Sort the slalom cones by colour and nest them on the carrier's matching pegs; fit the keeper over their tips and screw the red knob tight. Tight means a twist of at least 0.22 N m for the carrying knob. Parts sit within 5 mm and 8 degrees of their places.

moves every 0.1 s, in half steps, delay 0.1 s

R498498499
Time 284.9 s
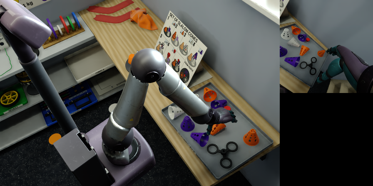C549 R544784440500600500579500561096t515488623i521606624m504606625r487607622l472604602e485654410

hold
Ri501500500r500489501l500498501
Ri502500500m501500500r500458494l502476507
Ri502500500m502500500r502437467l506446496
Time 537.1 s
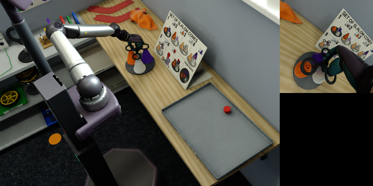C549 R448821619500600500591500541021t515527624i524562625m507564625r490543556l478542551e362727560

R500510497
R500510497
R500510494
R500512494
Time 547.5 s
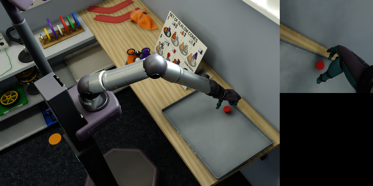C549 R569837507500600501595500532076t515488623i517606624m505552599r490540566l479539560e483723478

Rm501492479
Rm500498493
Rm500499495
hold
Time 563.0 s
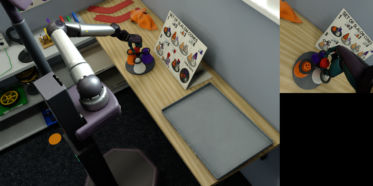C549 R448821619500600500591500542020t499523624i531570625m506545567r490541560l478540554e364724559

Rt504511500i497490499r500500501
Rt508511499i494489498r500500501l501500501
Rt509507500i494493499
Rt509506500r500500501
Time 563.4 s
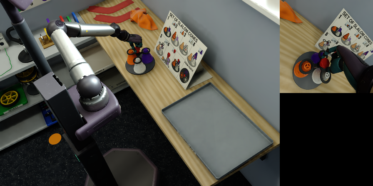C549 R448821619500600500591500542009t498530624i532563625m506545569r490541561l478540555e364724559

Rt510505500i494494498
Rt511506499i493495497m500500501l500500501
Rt512506498i491495497
Rt513506498i491494498
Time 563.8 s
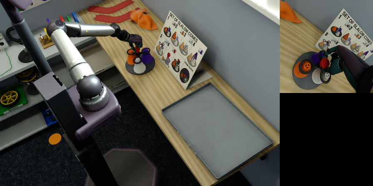C549 R448821619500600500591500542014t502527624i527566625m506545569r490541562l479540556e364723559

Rt513508498i491493498
Rt512509498i493492498
Rt510510498
Rt505500500i497501500
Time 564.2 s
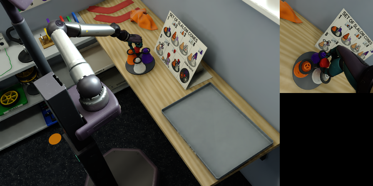C549 R448821619500600500591500542020t513523625i516570625m506545569r490541562l478540557e364724559

Rt503497499i498504500
Rt502496499i499505500
Rt496497500i504503500
Rt488500500i512499500
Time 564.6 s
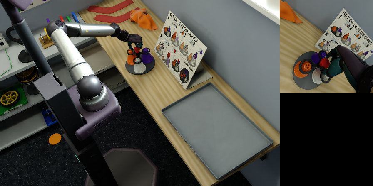C549 R448821619500600500591500542025t517519624i514574625m506545569r490541562l478540557e364724559

Rt481505500i517494500
Rt482509500i516492500
Rt491509500i508492499
Rt501511500i500491499
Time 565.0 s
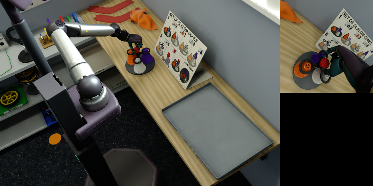C549 R448821619500600500591500542018t496524624i533568626m506545569r490541562l478540557e364724559

Rt507512499i494489498
Rt509508500
Rt509506500i495493498
Rt509506500i494494498
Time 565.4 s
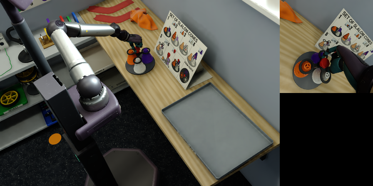C549 R448821619500600500591500542010t498530624i532563625m506545569r490541562l478540557e364724559

Rt511505499i493494498
Rt512505499i492495498
Rt513506498i491494497
Rt513508498i491493498
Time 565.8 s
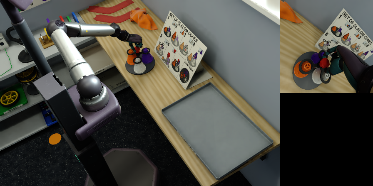C549 R448821619500600500591500542016t503525624i526567626m506545569r490541562l478540557e364723559

Rt513509498i492492498
Rt511510498
Rt506501500i496500500
Rt504498500i498502500
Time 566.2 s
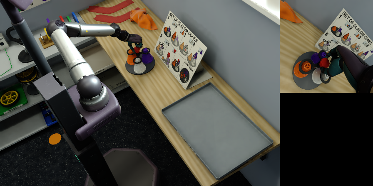C549 R448821619500600500591500542021t514522625i516571626m506545569r490541562l478540557e364724559

Rt503496499i499504499
Rt499497499i501503499
Rt491499500i508501500
Rt483503500i515497500
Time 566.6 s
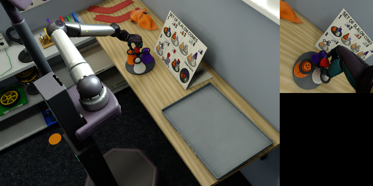C549 R448821619500600500591500542026t516519624i515574625m506545569r490541562l478540557e364724559

Rt481508500i517493500
Rt488509500i512492500
Rt497510500i503491500
Rt505511500i496489499
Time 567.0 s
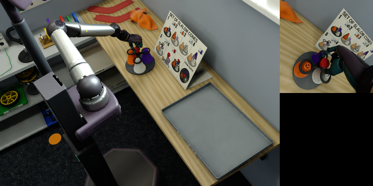C549 R448821619500600500591500542015t496526624i534567625m506545569r490541562l478540557e364724559

Rt508511499i494489498
Rt509507500i495492498
Rt509506500i494493498
Rt510506499i493494497
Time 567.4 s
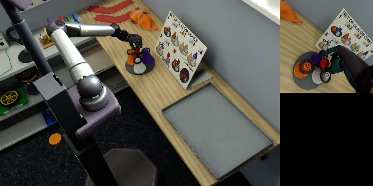C549 R448821619500600500591500542010t498529624i532564626m506545569r490541562l478540557e364724559

Rt511506498i492494497
Rt513506498i492494497
R500498497t514507498i492493498
Rt514508498i492492498
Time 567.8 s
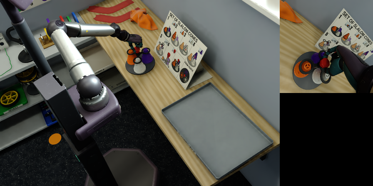C549 R448821619500600500591500542017t505524624i524568625m506545569r490541562l478540557e364724559

Rt512510498i493491498
Rt510511498
Rt505500500i497501500
Rt502497500i498504500
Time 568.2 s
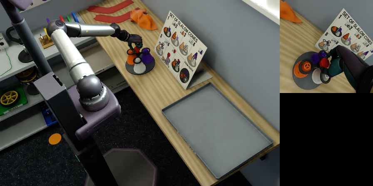C549 R448821619500600500591500542021t515522624i515571626m506545569r490541562l478540557e364724559

Rt500496500
Rt494498500i505502500
Rt486501500i513499500
Rt482506500i518494500
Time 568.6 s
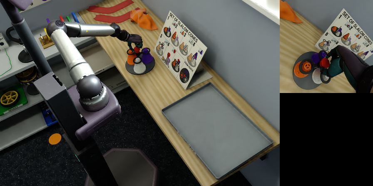C549 R448821619500600500591500542026t513519624i517574626m506545569r490541562l478540557e364724559

Rt484508499i515492499
Rt493510499i506491499
Rt502511500i498490499
Rt507511500i494489498
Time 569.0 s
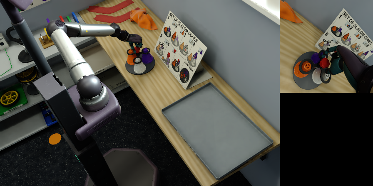C549 R448821619500600500591500542012t496528624i533565625m506545569r490541562l478540557e364724559

Rt510507500
Ri495493498
Rt510506500i494494498
Rt511506499i492494498
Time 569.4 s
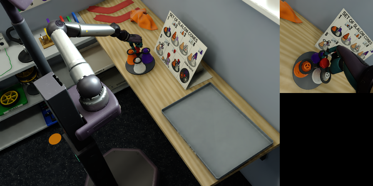C549 R448821619500600500591500542011t498529624i531564625m506545569r490541562l478540557e364724559

Rt513506499i492494498
Rt514507498i491494497
Rt514508498i491492497
Rt513510498i492491498
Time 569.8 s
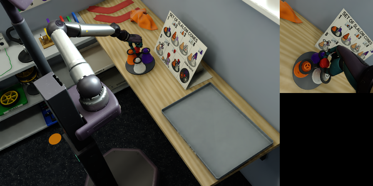C549 R448821619500600500591500542019t506523624i522569626m506545569r490541562l478540557e364724559

Rt511511498i495490498
Rt506501500i497500500
Rt503498499i498502499
Rt502496499i499504499
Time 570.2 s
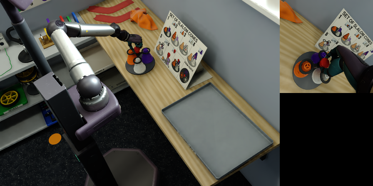C549 R448821619500600500591500542022t515522625i515572626m506545569r490541562l478540557e364724559

Rt497497500i502503500
Rt489500500i510500500
Rt482505500i516495500
Rt482508500i517492500
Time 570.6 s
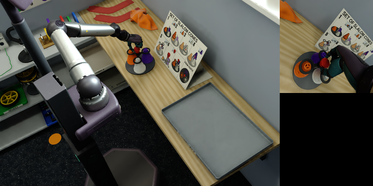C549 R448821619500600500591500542026t509519624i521574625m506545569r490541562l478540557e364724559

Rt490509500i510492500
Rt499510499i501491499
Rt506511499i495489498
Rt508511499i494490498
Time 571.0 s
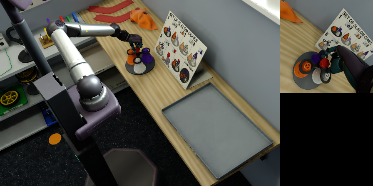C549 R448821619500600500591500542011t496529624i533564625m506545569r490541562l478540557e364724559

Rt509507500i495492498
Rt509506500i494493498
Rt511506500i493494498
Rt512506499i492494498
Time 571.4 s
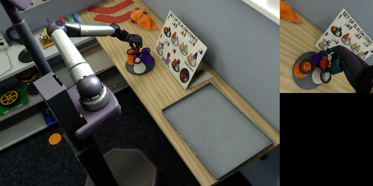C549 R448821619500600500591500542012t499528624i530565625m506545569r490541562l478540557e364724559

Rt513506498i491494497
Rt514508498i491493497
Rt514509498i492492498
Rt512511498i494490498
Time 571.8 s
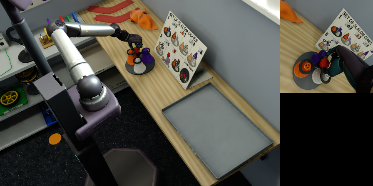C549 R448821619500600500591500542020t508523624i520570625m506545569r490541562l478540557e364724559

Rt510512497
Rt504499500i498501500
Rt502496500i499504500
Rt499496500i500504500
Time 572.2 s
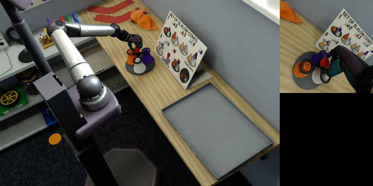C549 R448821619500600500591500542022t516521625i514572626m506545569r490541562l478540557e364724559

Rt493498499i507502499
Rt485503500i514497500
Rt481507500i518493500
Rt486509500i513491500
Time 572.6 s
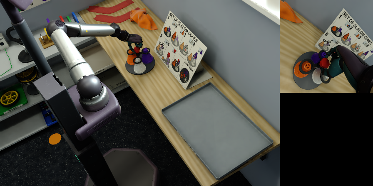C549 R448821619500600500591500542024t506520624i525573625m506545569r490541562l478540557e364724559

Rt495510499i505491499
Rt504511499i497490498
Rt508511499i494489498
Rt509508500i494492498
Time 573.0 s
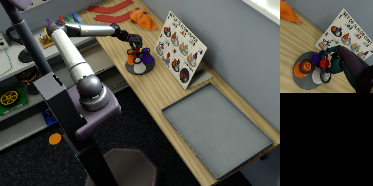C549 R448821619500600500591500542011t497529624i533564625m506545569r490541562l478540557e364724559

Rt509507500i494493498
Rt510506500i493493498
Rt511506499i492494498
Rt513506499i492494498
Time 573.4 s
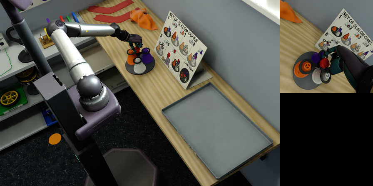C549 R448821619500600500591500542015t500526624i528566626m506545569r490541562l478540557e364724559

Rt514507498i491493497
Rt514509498i491492498
Rt512510497i492491497
Rt510512498i495490498
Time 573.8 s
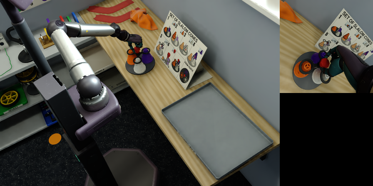C549 R448821619500600500591500542021t512522624i517571626m506545569r490541562l478540557e364724559

Rt505501500i497500500
Rt503498500i499503500
Rt501497500i499503500
Rt496497499i504502499
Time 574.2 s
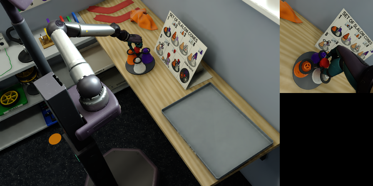C549 R448821619500600500591500542024t516520625i514574626m506545569r490541562l478540557e364724559

R500500497t488500500i512499500
Rt482505500i518495500
Rt482508500i516492500
Rt491510499i508492499
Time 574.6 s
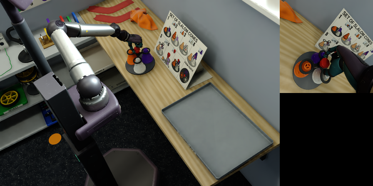C549 R448821619500600500591500542020t499522625i532570626m506545569r490541562l478540557e364724559

Rt501511500i499491499
Rt507512499i494489498
Rt509508500
Rt509507500i494492498
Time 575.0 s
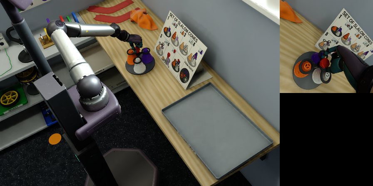C549 R448821619500600500591500542011t497529624i532564625m506545569r490541562l478540557e364724559

Rt510506500i494493498
Rt511506499i493494498
R500498497t513506499i492494498
Rt514507498i491493497
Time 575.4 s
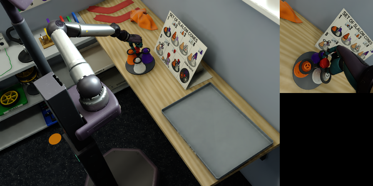C549 R448821619500600500591500542016t501526624i527567626m506545569r490541562l478540557e364724559

Rt514508498i491492497
Rt513510497i492491497
Rt511511498i494490498
Rt506501500i496499500
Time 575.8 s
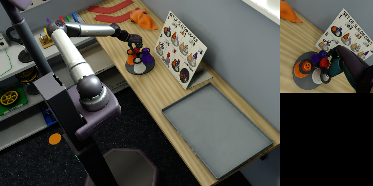C549 R448821619500600500591500542021t513522624i516571625m506545569r490541562l478540557e364724559

Rt504499500i498502500
Rt502497500i499504500
Rt498497500i501503500
Rt490499500i508501500
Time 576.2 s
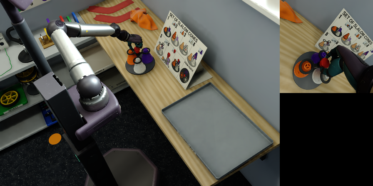C549 R448821619500600500591500542026t516519625i514575626m506545569r490541562l478540557e364724559

Rt483503500i515496500
Rt482508499i518492499
Rt488509499i512491499
Rt497510499i503491499
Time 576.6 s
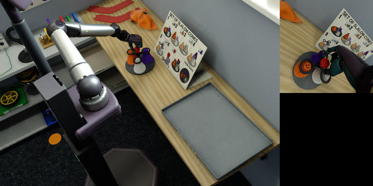C549 R448821619500600500591500542017t497525624i533568625m506545569r490541562l478540557e364724559

Rt505511500i496490499
Rt508511500i494490498
Rt509507500i494492498
Rt509507500i494493498
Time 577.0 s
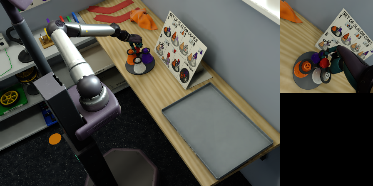C549 R448821619500600500591500542011t498529624i532564625m506545569r490541562l478540557e364724559

Rt510506499i493493498
Rt512506499i492494498
Rt514506498i492494497
Rt514507498i491493497
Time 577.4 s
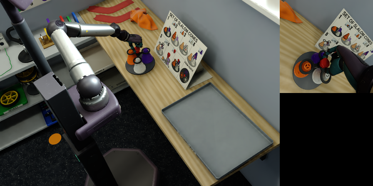C549 R448821619500600500591500542017t503525624i525568626m506545569r490541562l478540557e364724559

Rt514509498i492492498
Rt512510498i493490498
Rt510512498
Rt505500500i497500500
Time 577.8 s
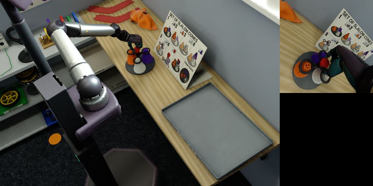C549 R448821619500600500591500542021t515522624i515571626m506545569r490541562l478540557e364724559

Rt502497500i498503500
Rt500496500i499504500
Rt494498499i505502499
Rt486501500i513498500
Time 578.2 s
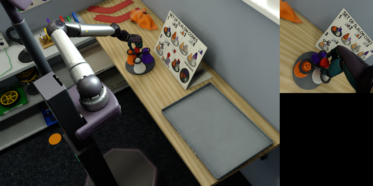C549 R448821619500600500591500542026t515519624i515575625m506545569r490541562l478540557e364724559

Rt481506500i518494500
Rt484508500i515492500
Rt494510499i507491499
Rt503511500i499490499
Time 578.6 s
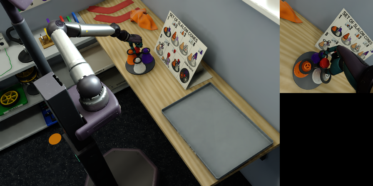C549 R448821619500600500591500542015t496526624i534567625m506545569r490541562l478540557e364724559

Rt508512499i494489498
Rt509508500i494492498
Rt509507500i494493498
Rt510506500i494493498
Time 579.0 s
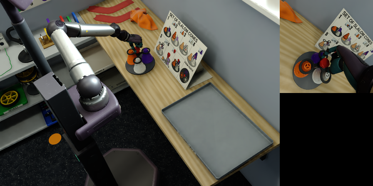C549 R448821619500600500591500542011t498529624i532564625m506545569r490541562l478540557e364724559

Rt511506499i493494498
Rt512506499i491494498
Rt513507498i491493497
Rt513508498i491492497
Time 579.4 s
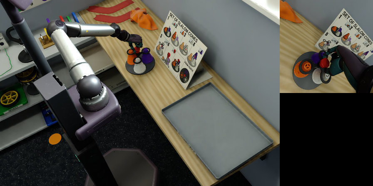C549 R448821619500600500591500542018t504524624i524569626m506545569r490541562l478540557e364724559

Rt513510497i493491497
Rt511511498i494490498
Rt505501500i496500500
Rt502498500i498502500
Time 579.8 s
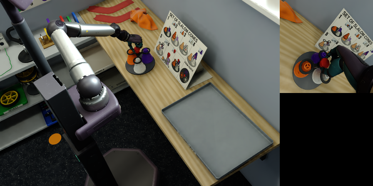C549 R448821619500600500591500542022t514522624i515572626m506545569r490541562l478540557e364724559

Rt501497500i500504500
Rt497498500i503502500
Rt490500500i510500500
Rt484504500i516495500
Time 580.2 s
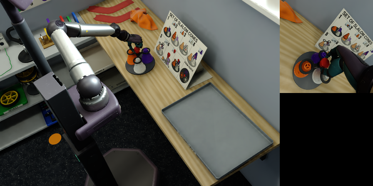C549 R448821619500600500591500542026t511519624i519574626m506545569r490541562l478540557e364724559

Rt483508499i516492499
Rt490509499i509492499
Rt499510500i501491499
Rt506511500i495490499
